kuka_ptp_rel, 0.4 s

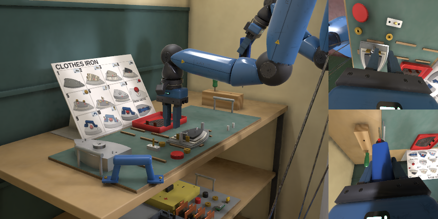R joints 17 -1 135 14 -106 -20, 463 -279 289, 50 8 -86, -17 99 0, 46. L joints 3 6 93 0 -99 -93, 472 237 84, 0 -1 -100, 100 0 0, 27. Torso joints 769. Base. Camera -165 1154 427, 57 -78 -26, -81 -59 1

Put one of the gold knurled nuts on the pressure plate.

R: GRIP(36.1)
L: PTP_REL {A1 4.34, A2 2.38, A3 -8.22, A4 0.01, A5 5.83, A6 -4.36}
